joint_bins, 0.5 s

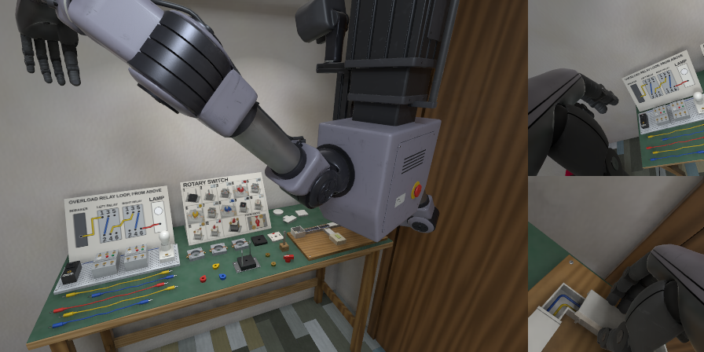R joints -20 30 113 -7 -106 112, 270 -508 66, 1 -2 -100, -28 -96 2, 24, tips 15 26 124, 22 65 125, 5 65 125, -12 42 56, -28 39 51. L joints 12 129 59 -45 86 156, 372 564 739, 0 0 -100, -100 0 0, 96, tips 15 12 123, 26 -105 124, 5 -106 125, -16 -106 122, -40 -102 103. Torso joints 697. Base. Camera -294 642 746, 70 -62 -35, -66 -75 1

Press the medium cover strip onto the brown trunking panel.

122 131 123 133 136 137 25 128 128 128 128 128 128 128 128 128 128 128 128 128 128 128 128 128 128 128 128 128 255 128 128 128 128 128 128 128 128 128 128 128 128 128 128 128 128 128 128 128
